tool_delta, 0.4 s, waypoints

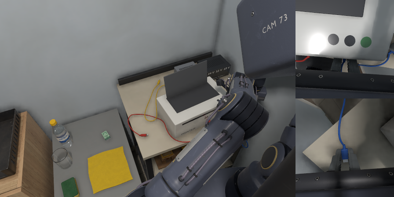R 407 812 653, -2 100 -5, -97 -1 24, 15. L 288 779 583, -5 100 9, 91 1 42, 12. Base. Camera 825, -6 74 67, 100 9 0

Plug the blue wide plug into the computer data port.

R500499502501500500491 L504499499499501500489 B500500500
